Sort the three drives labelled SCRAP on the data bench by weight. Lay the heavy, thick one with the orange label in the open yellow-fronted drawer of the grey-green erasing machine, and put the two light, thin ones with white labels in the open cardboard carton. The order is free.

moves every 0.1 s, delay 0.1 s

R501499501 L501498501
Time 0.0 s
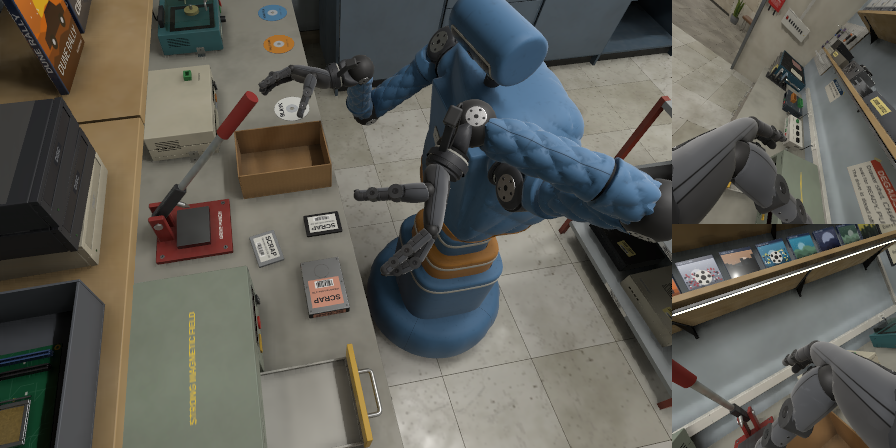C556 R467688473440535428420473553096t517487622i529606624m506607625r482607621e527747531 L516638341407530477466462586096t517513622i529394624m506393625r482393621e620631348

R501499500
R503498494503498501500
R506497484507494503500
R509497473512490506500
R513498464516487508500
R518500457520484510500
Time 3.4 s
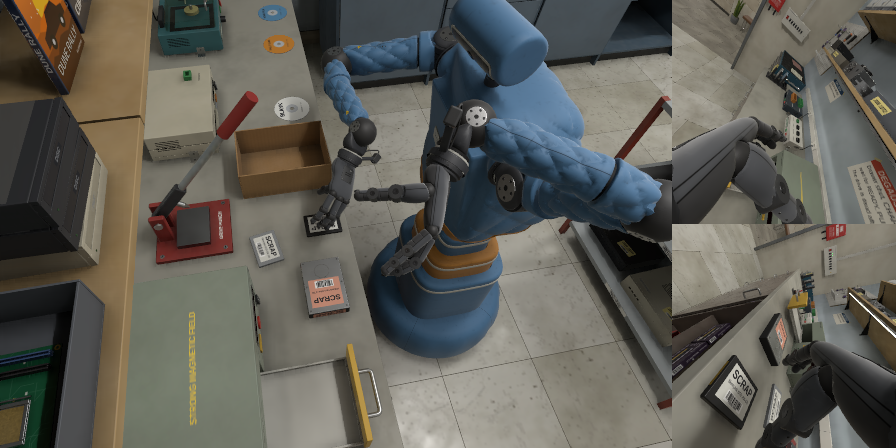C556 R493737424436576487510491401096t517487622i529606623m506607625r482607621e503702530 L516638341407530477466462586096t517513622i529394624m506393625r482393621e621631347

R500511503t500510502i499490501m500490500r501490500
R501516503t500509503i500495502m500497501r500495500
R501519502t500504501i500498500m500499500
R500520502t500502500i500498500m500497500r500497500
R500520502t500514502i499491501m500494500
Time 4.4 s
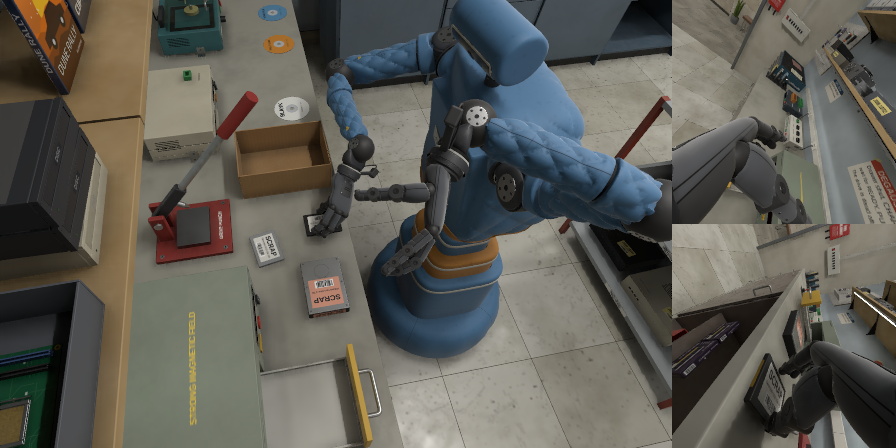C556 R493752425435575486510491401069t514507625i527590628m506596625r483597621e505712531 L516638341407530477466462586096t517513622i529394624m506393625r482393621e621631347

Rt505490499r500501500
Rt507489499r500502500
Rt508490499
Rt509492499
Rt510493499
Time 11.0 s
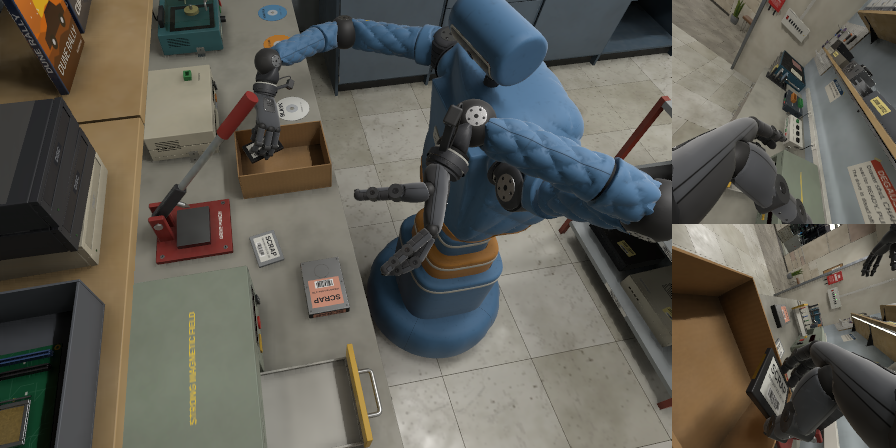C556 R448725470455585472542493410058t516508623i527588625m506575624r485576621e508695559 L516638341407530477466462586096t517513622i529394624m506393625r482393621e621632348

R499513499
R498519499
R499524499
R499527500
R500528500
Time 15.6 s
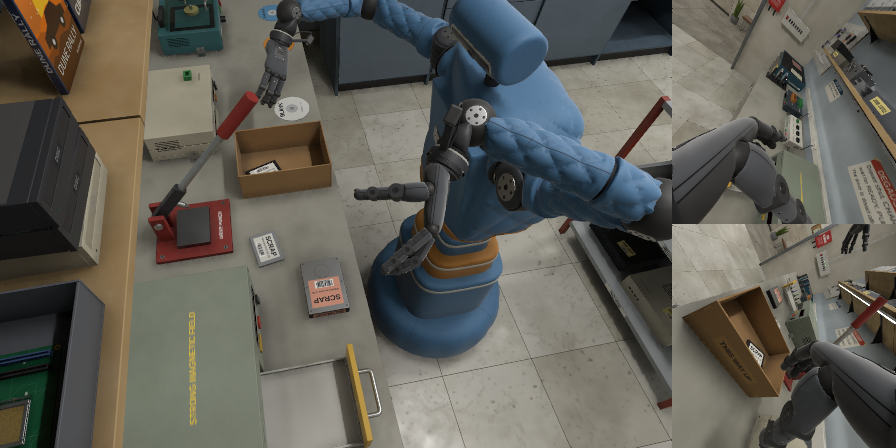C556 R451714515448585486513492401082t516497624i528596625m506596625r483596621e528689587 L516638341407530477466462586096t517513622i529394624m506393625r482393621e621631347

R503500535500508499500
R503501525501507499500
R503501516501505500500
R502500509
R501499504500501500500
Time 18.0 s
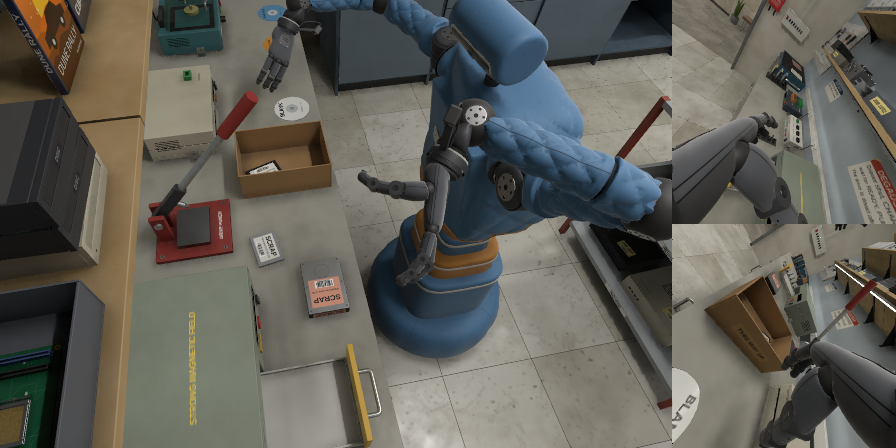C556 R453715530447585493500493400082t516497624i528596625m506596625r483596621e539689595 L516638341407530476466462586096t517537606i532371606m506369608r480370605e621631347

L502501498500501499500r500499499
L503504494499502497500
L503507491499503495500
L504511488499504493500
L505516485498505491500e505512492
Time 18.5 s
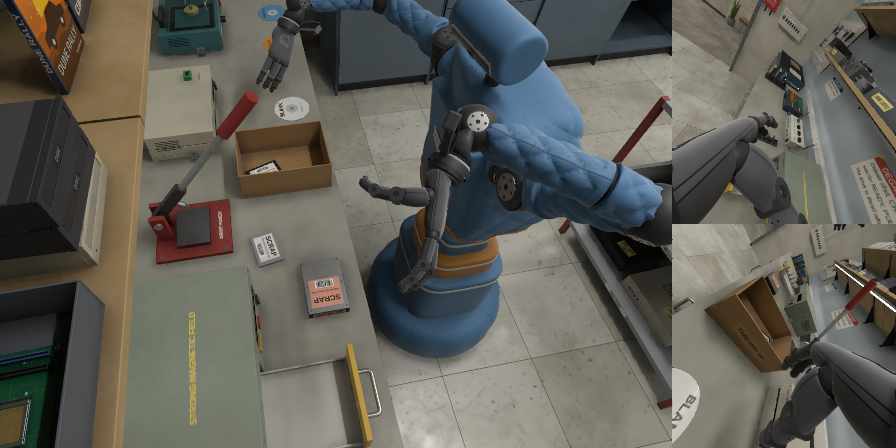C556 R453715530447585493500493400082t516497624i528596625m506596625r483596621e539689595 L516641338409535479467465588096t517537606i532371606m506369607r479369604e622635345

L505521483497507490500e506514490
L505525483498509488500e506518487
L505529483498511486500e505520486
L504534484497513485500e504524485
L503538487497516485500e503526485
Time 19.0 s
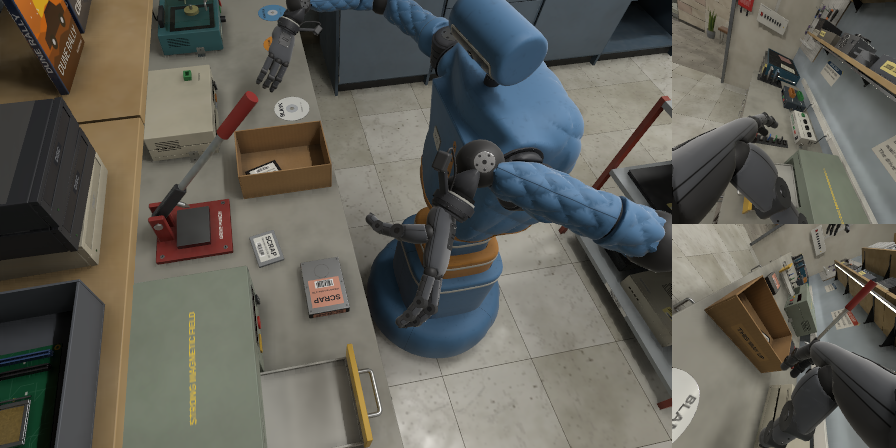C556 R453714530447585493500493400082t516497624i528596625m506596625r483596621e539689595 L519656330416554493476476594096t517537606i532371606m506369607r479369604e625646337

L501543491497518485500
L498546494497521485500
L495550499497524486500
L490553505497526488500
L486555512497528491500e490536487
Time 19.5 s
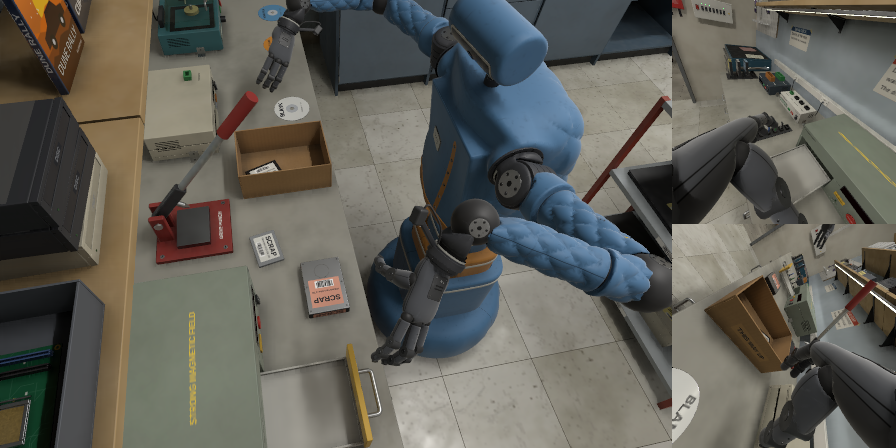C556 R453714530447585493500493400082t516497624i528596625m506596625r483596621e539689595 L517683328437575519510484598096t517537606i532371606m506369607r479369604e625665329

L483555519497531493500e487541487
L480553527497532496500e482541489
L479549533496532498500e478540491
L480545538495531500500
L482540542494530502500e475534496
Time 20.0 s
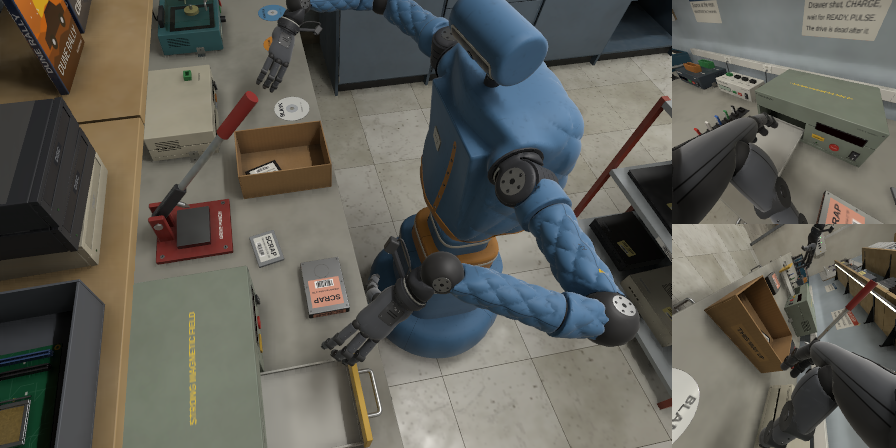C556 R453715530448585494500493400082t516497624i528596625m506596625r483596621e539689595 L507712342464583543563487577096t517537606i532371606m506369607r479369604e615685324

L484535544494529503500e474532499
L485528543494527504500e475527500
L488525540494524504500e477521501
L490520537495521505500e479518502
L493515533495518505500e481515503
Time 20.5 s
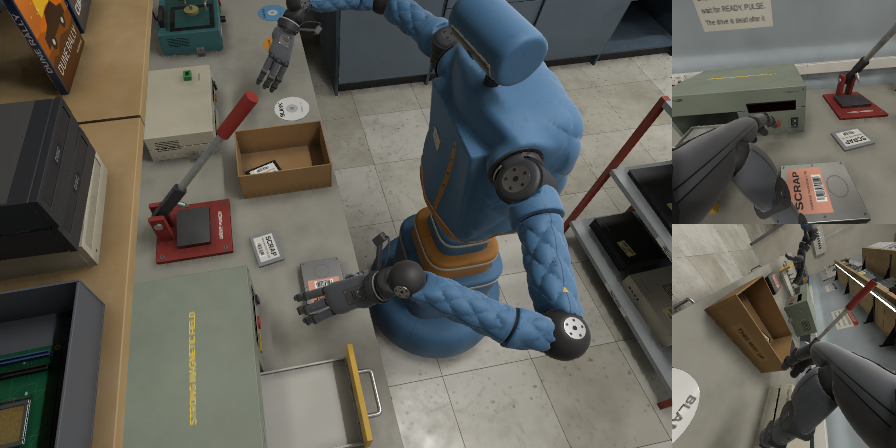C556 R453715530448585494500493400082t516497624i528596625m506596625r483596621e539689595 L500729363481586547592498540096t517537606i532371606m506369607r479369604e605697324

L495511527496515505500e484512503
L497508520497511504500e489509502
L498505513499506502500e491506502
L500501507500503501500
hold
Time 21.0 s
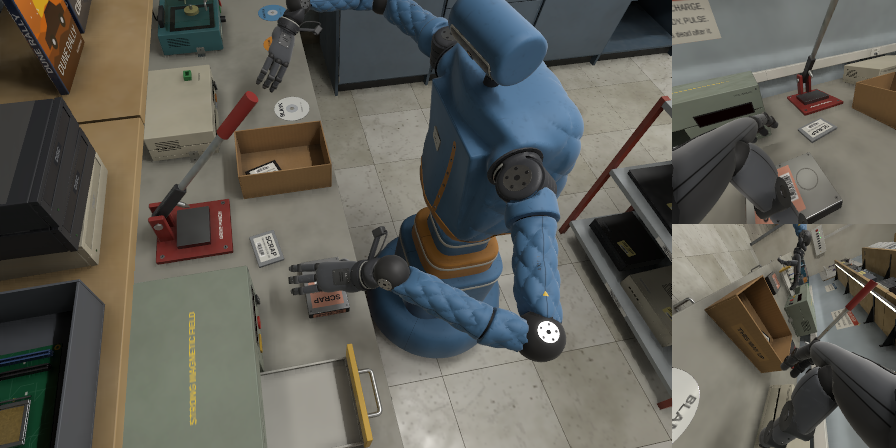C556 R452714530447585494500493400082t516497624i528596625m506596625r483596621e539688595 L496736377487588546599507515096t517537606i532371606m506369607r479369604e598702325

hold
hold
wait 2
L501498500
L502497500
hold
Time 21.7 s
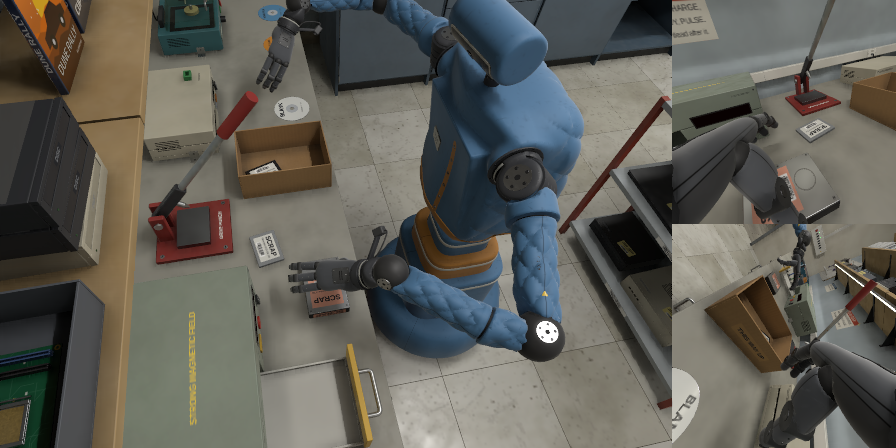C556 R453715530448585494500493400082t516497624i528596625m506596625r483596621e539689595 L497736377487588546599507515096t517537606i532371606m506369607r479369604e598702325

hold
hold
L501505500t500495504i499505505m500505505r501505505
L502511500i499510509m500510509r501510509
L502516500499500500500i499505504m500505504r501505504
L501519499t500497504i499506504m500506504r501506504
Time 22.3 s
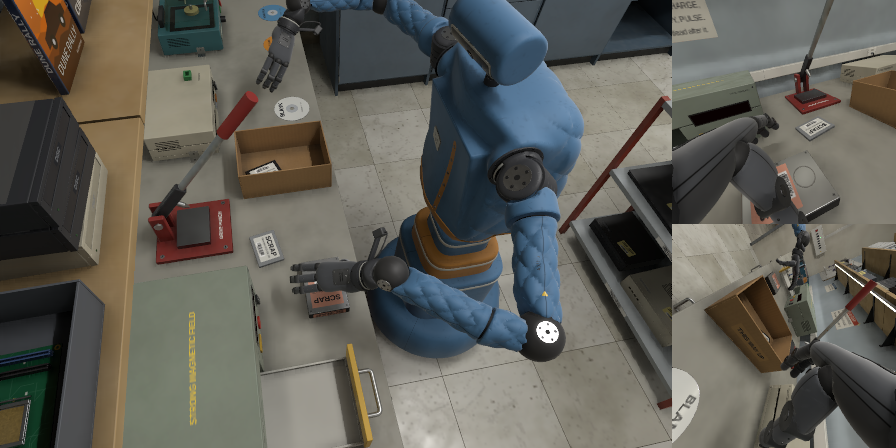C556 R453715530447585494500493400082t516497624i528596625m506596625r483596621e539689595 L497739377487588546599507515096t517533609i531377612m506375613r480376610e599703325

L501520500t500496505
L501520501t500496504i500499500m500501500
L501518500t500493503i500502501m500502500
L501514500t500499500i500501501m500501501
L501509500t500497502m500501501
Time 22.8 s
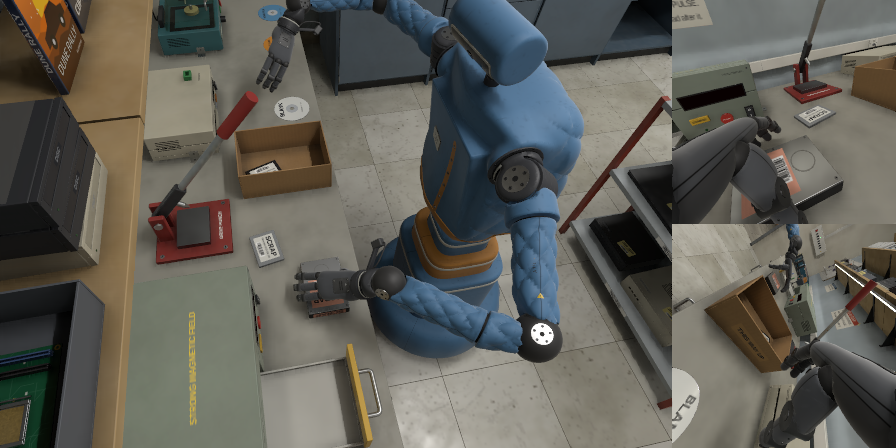C556 R453715530448585494500493400082t516497624i528596625m506596625r483596621e539689595 L497750377487588545599507515096t517527615i531380614m506379615r481379612e599706326

L502505500t500491505i500505503m500503501
Lt499482508i500510504m500505502
L501499500t500504498i500499499m500499500
hold
Li501493497
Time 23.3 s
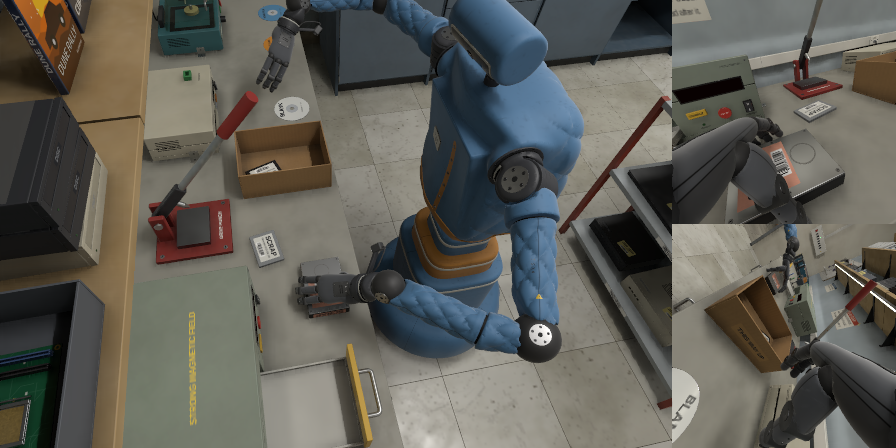C556 R453714530447585494500493400082t516497624i528596625m506596625r483596621e539689595 L497752377487588545599507515096t516519619i530384616m506381616r481379612e599707326

Li500497499m500499500
Lt501492504
Lt502479508
Lt502481507
Lt502485504
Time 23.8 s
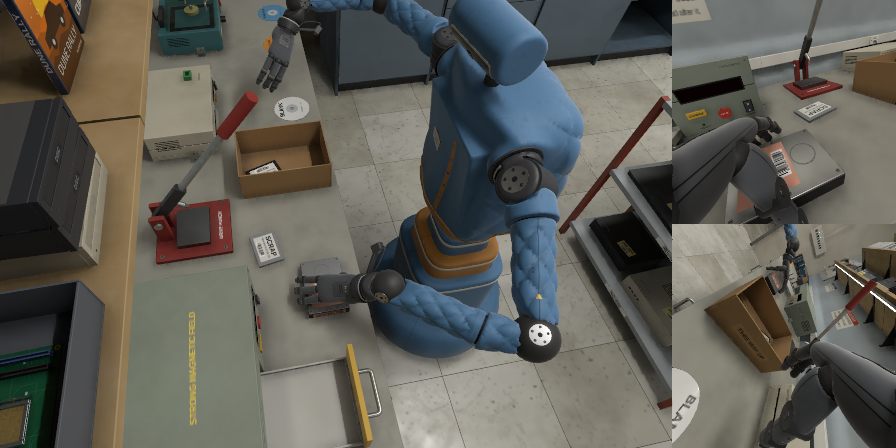C556 R453714530447585494500493400082t516497624i528596625m506596625r483596621e539689595 L497752377487588545599507515096t518515621i531380614m506379616r481379612e599707326

Lt501495501
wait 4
Lm500506506r501505505
Lt501493501m500513504r501515506
Lt503478504m500516504r502515506
Lt504468503m500515503r501511504
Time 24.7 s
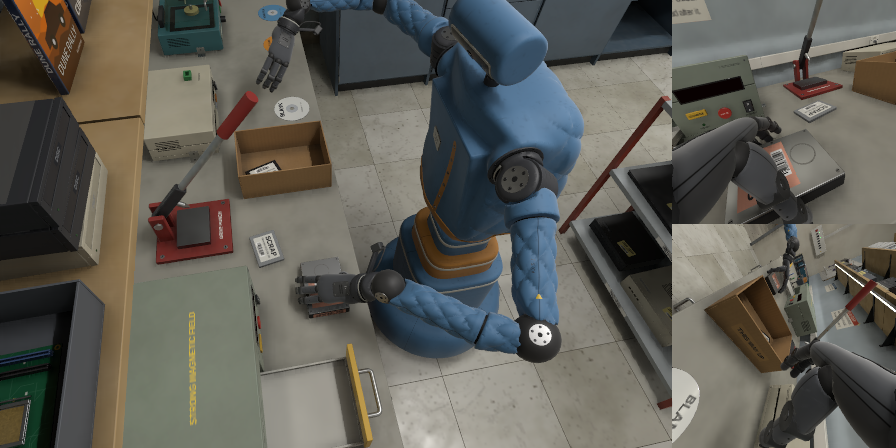C556 R453715530447585494500493400082t516497624i528596625m506596625r483596621e539689595 L497752377487588545599507515096t520503624i531380614m506387620r481388617e599707326

Lt504464501m500508505r501506504
Lt503460498m500513503r502516503
Lt500464498m500516503r502520504
Lt497468497m500519502
Lm500518503
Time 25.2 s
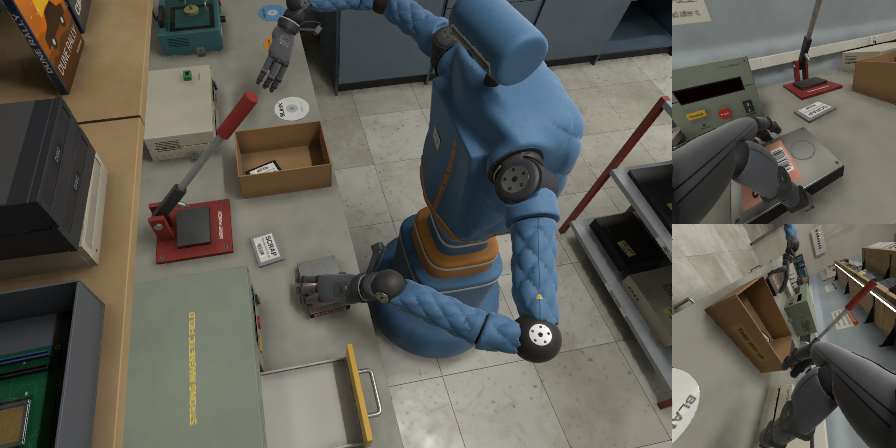C556 R452715530448585494500493400082t516497624i528596625m506596625r483596621e539689595 L497752377486588545599508515096t526496626i531380614m506385621r482389617e599707326

Lt495467498r502518504
Lt495466498m501516503
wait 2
L502494500
L502488500500499500500
L504478500500495501500
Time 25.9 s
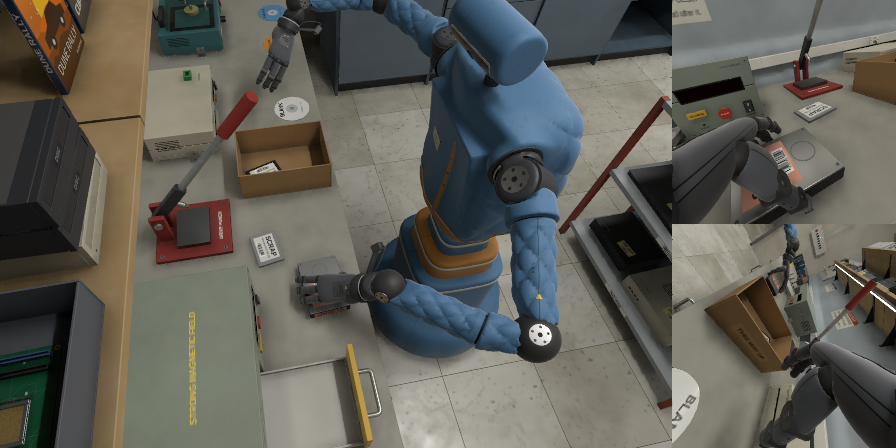C556 R452715530448585494500493400082t516497624i528596625m506596625r483596621e539689595 L497752377487588545599507515096t524497626i531380614m506386621r482389617e599707326

L508470499500490501500
L511462494500485500500
L511459488500483500500
L509460481500482500500
L508464475500481500500
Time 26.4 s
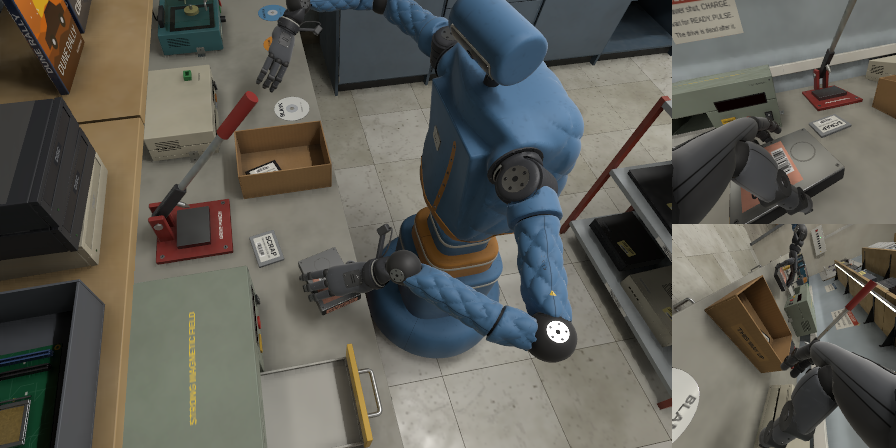C556 R453714530447585494500493400082t516497624i528596625m506596625r483596621e539689595 L501735373476588540592507539096t524497626i531380614m506386621r482389617e605698324

L506469469500481501500
L504473465500482501500
L501478462500482500500
L499482461500482500500
L498486460499482500500
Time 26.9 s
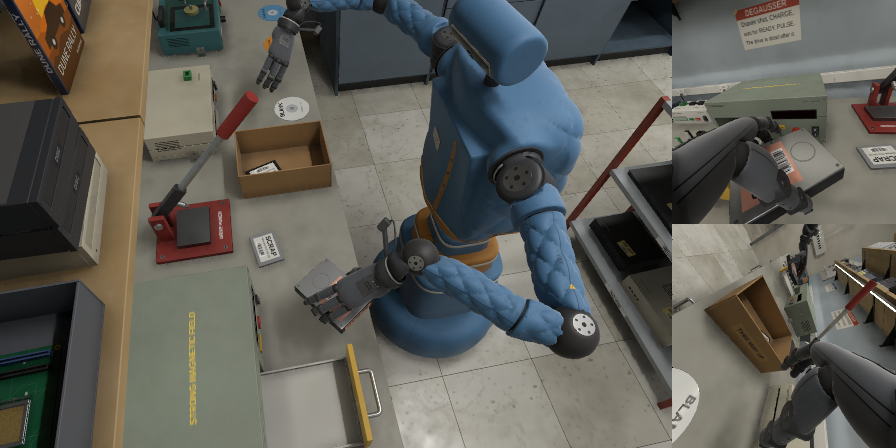C556 R453714530447585494500493400082t516497624i528596625m506596625r483596621e539689595 L502721354463588530572507569096t524497626i531380614m506386621r482389617e609692323

L497488459499481501500
L496492459500481501500
L495495459499482500500
L493497459499482500500
L491499460500481500500
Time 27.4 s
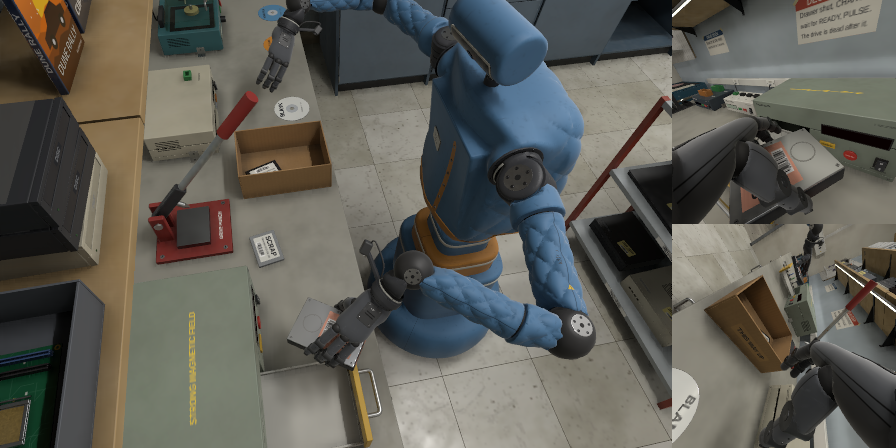C556 R453714530447585494500493400082t516497624i528596625m506596625r483596621e539689595 L499718331455588515544507590096t524497626i531380614m506386621r482389617e605694323

L490501461499481500500
L489503463499481500500
L489505468499482501500
L489505473499482501500
L490505479499482500500
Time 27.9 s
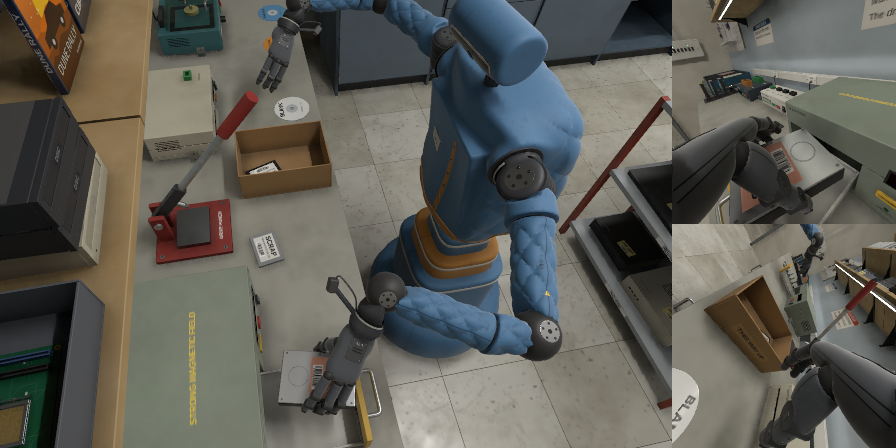C556 R452714530447585494500493400082t516497624i528596625m506596625r483596621e539689595 L492721309453588499509507599096t524497626i531380614m506386621r482389617e592702326

L491504485499483500500
L494503491499487500500
L497501496499492500500
L499498499
hold
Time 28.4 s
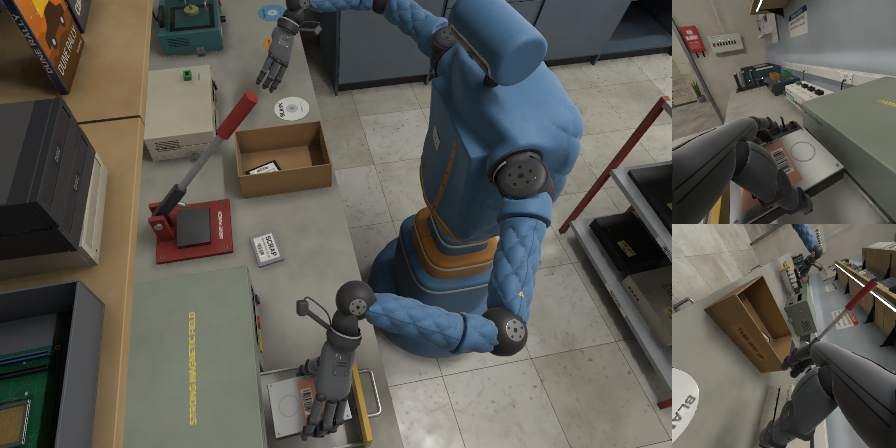C556 R452714530447585494500493400082t516497624i528596625m506596625r483596621e539689595 L488724302455588487485507599096t524497626i531380614m506386621r482389617e582706329

L502496501499500500500
hold
L502498501
L501504500
L501510500
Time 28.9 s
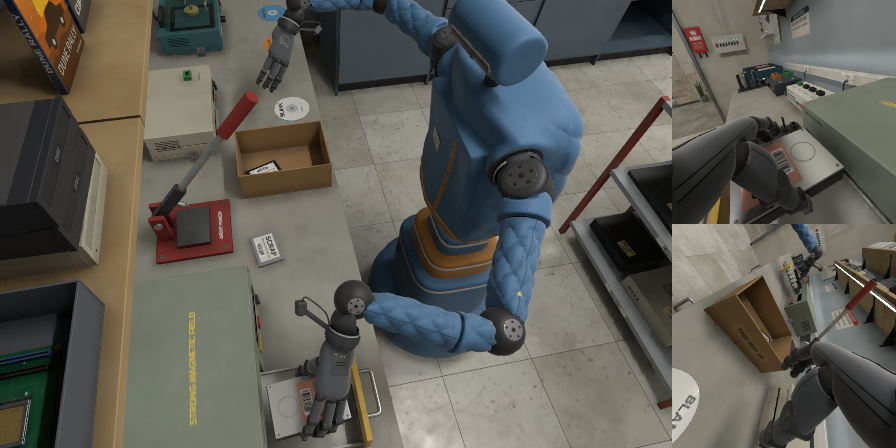C556 R453714530447585494500493400082t516497624i528596625m506596625r483596621e539689595 L488725302455588487485507599096t524497626i531380614m506386621r482389617e582706329

L502517501
L502520502
L502522501
L501521501
L502519501
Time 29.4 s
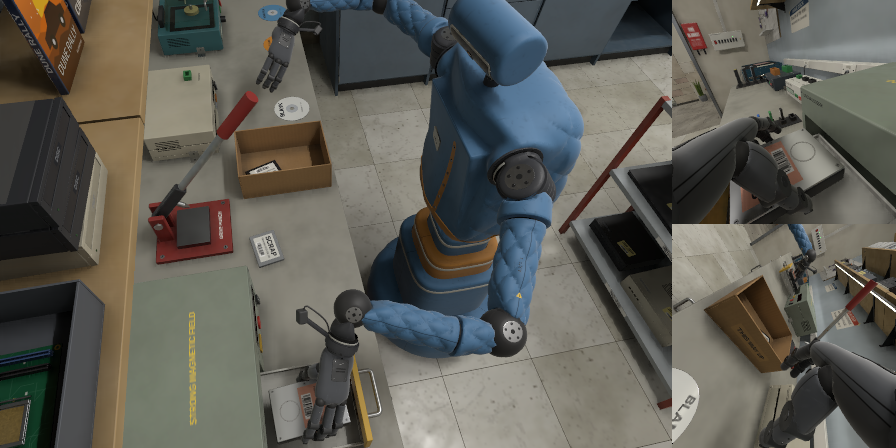C556 R453714530448585494500493400082t516497624i528596625m506596625r483596621e539689595 L488737302455588487485507599096t524497626i531380614m506386621r482389617e584710329

L502515501
L502509500
L501504501
L501499501
hold
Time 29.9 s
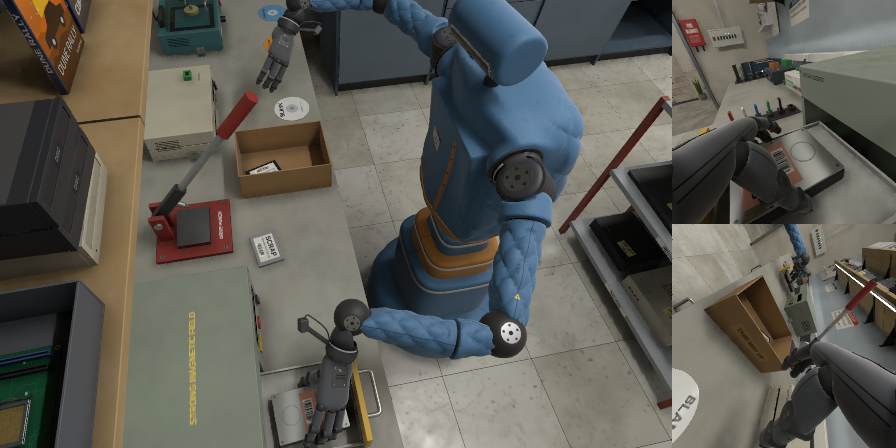C556 R453714530447585494500493400082t516497624i528596625m506596625r483596621e539689595 L488744302455588487485507599096t524497626i531380614m506386621r482389617e585711330

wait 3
L502496501
hold
hold
L501498501t497474500m500512503r501513504
Lt499491501m500504501r500504502
Lt500501500m500499500r500499500
Lt500501500i500498499m500499499r500499499
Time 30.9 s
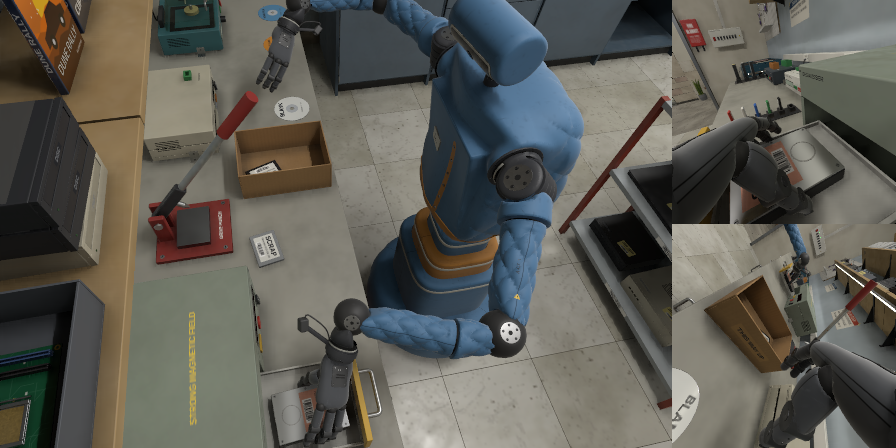C556 R453714530447585494500493400082t516497624i528596625m506596625r483596621e539689595 L488744302455588486485508599096t524499626i531380614m506385621r481388617e585711330

Lt500501500i500497498m500498498r500498498
Lt500501500i500496497m500498498r500498498
Lt499507499i501495495m500495496r499495496
Lt496521491i501495495m500494495r499491495
Lt495521491i500498498m500496497r499493497
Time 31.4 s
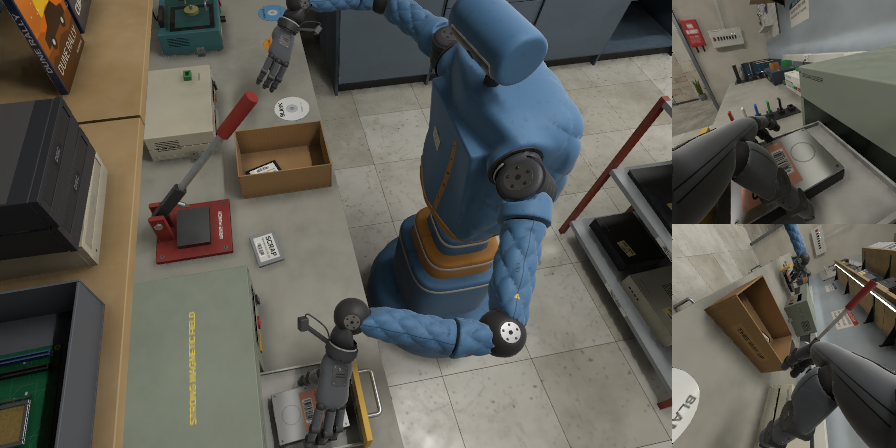C556 R453715530447585494500493400082t516497624i528596625m506596625r483596621e539689595 L488744303455588486485508599096t522508624i531374610m506380616r481382613e585711330

Lt495516493i500501501m500500501r500497499
Li500504503m500503502r500501501
Li499505504m500504503r500503502
Li499505504r500504503
Lt499500500i499504504m500502501
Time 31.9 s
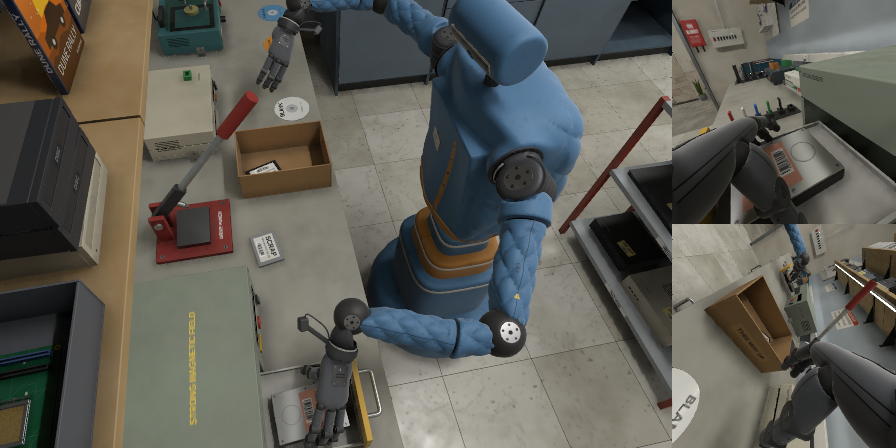C556 R453715530448585494500493400082t516497624i528596625m506596625r483596621e539689595 L488744303455588486485508599096t518524617i531377612m506381618r481380613e585711330

Li499504503
Li499504503
Li500504502
hold
hold
L501491500t500496501i499505503m500505503r500505503
